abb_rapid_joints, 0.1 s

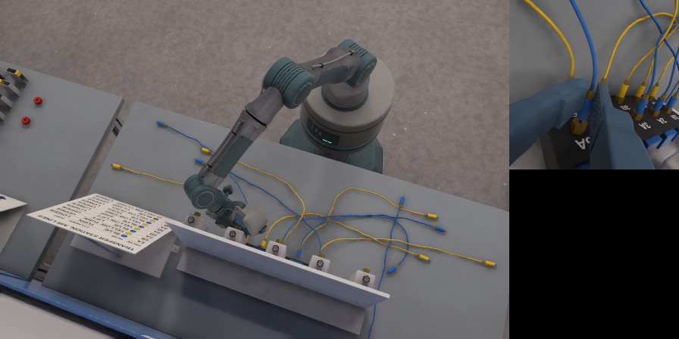R joints 7 46 70 31 78 -36, 674 47 87, -12 52 -85, -28 80 53, 10. Torso joints 50. Base. Camera 898 319 1437, -27 -26 -93, -60 80 -5
MoveAbsJ [6.9,46.3,69.6,30.9,77.8,-35.8], vmax, fine, tool0;
g_MoveTo 9.8;
Set_torso [50.0];
Set_base [0.0,0.0,0.0];

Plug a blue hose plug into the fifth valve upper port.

MoveAbsJ [6.6,47.6,67.1,31.1,78.5,-35.1], vmax, fine, tool0;
g_MoveTo 5.5;
Set_base [0.1,0.0,0.0];
